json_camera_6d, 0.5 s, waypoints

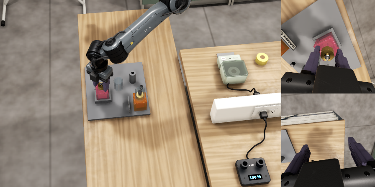R -297 -464 1797, -1 57 82, -21 -80 56, 94. L -161 -35 1705, -1 57 82, -85 -43 29, 39. Base. Camera 1474, 1 -57 -82
{"right": {"position": [-0.297, -0.464, 1.797], "rotation": [-0.977, 0.168, -0.133, -0.214, -0.804, 0.555], "gripper": 0.094}, "left": {"position": [-0.161, -0.035, 1.705], "rotation": [-0.521, 0.698, -0.492, -0.854, -0.434, 0.288], "gripper": 0.039}, "base": [0.000, 0.000, 0.000]}

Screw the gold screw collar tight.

{"right": {"position": [-0.297, -0.464, 1.797], "rotation": [-0.977, 0.168, -0.133, -0.214, -0.803, 0.556], "gripper": 0.094}, "left": {"position": [-0.161, -0.035, 1.705], "rotation": [-0.065, 0.821, -0.568, -0.998, -0.060, 0.028], "gripper": 0.026}, "base": [0.000, 0.000, 0.000]}
